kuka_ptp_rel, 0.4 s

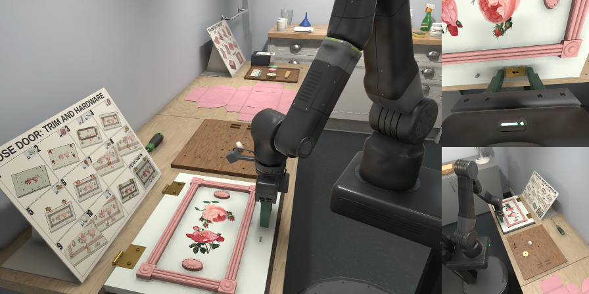R joints -67 39 111 0 30 46, 263 316 19, 0 0 -100, 36 -93 0, 51. Torso joints 501. Base. Camera -24 922 545, 51 -73 -46, -82 -57 0

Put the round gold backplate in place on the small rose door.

PTP_REL {A1 0.66, A2 -4.16, A3 -0.09, A4 -0.01, A5 4.30, A6 1.77}
